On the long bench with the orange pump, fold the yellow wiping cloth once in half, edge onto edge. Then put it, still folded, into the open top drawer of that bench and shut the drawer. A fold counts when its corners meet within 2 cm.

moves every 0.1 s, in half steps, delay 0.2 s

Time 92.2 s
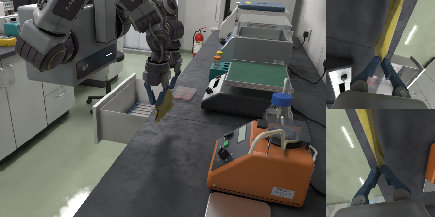C524 R497590463500600500597500474001e462493433 L506590499500600500404500526002e483488534

B480530500
B476536500
B473542500
B470546501
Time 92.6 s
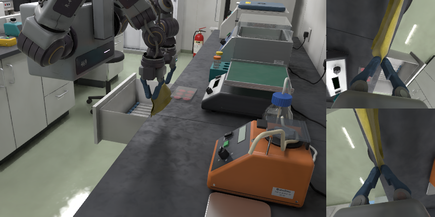C524 R492590477500600500597500474001e458493448 L502590513500600500404500526002e478488549

B468550501
B465553500
B463556500
B462558501
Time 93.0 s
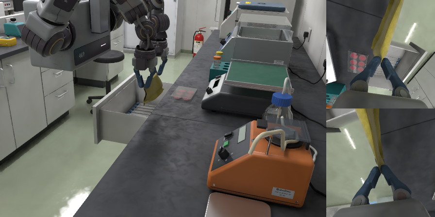C524 R485590502500600500597500474001e450493472 L494590538500600500404500526002e471488573

B462559501
B462559500
B462558500
B462557500
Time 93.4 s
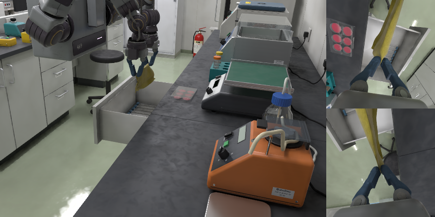C524 R476590532500600500597500474001e441493502 L485590568500600500403500526002e461488603

B464556501
B466553501
B468549500
B471544500
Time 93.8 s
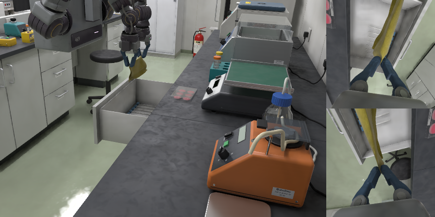C524 R467590560500600500597500474001e433493530 L476590596500600500403500526002e453488631

B474540500
B477535500
B481529500
B486522500
